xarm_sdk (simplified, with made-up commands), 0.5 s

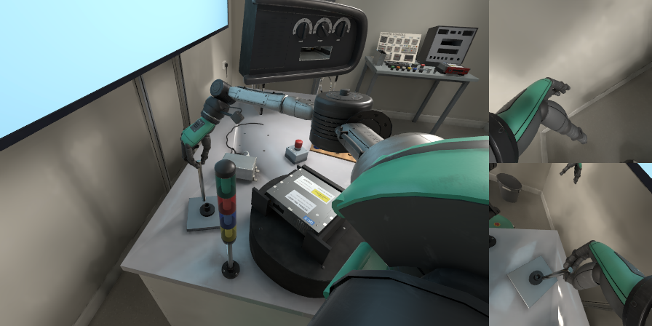R 555 -310 983, 0 0 -100, 16 99 0, 4, tips 15 36 124, 24 57 125, 7 55 125, -10 43 56, -22 42 51. L 449 280 947, -1 0 -100, -82 -57 1, 96, tips 15 12 123, 21 -106 124, 4 -106 125, -13 -107 122, -28 -104 102. Base. Head -42 38. Camera 81 -58 1412, 56 -53 -64, -67 -74 3
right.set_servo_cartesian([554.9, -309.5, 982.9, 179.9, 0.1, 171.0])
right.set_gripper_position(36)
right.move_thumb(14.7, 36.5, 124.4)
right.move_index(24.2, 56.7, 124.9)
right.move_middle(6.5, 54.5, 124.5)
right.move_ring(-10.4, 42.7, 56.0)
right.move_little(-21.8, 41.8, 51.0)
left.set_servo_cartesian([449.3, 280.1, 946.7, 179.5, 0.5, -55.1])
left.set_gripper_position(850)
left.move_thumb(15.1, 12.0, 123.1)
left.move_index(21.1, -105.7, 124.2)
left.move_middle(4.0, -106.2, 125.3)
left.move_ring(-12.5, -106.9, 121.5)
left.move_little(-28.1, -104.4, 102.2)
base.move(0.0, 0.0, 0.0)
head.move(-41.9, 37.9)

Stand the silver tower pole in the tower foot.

right.set_servo_cartesian([542.5, -308.7, 980.7, 180.0, 0.1, 170.8])
right.set_gripper_position(0)
right.move_thumb(15.0, 49.0, 120.4)
right.move_index(22.5, 49.9, 122.4)
right.move_middle(6.1, 48.1, 120.8)
right.move_ring(-10.6, 43.0, 55.8)
right.move_little(-21.4, 41.7, 51.0)
left.set_servo_cartesian([449.2, 279.9, 946.9, 179.5, 0.5, -55.1])
base.move(0.1, 0.0, 0.0)
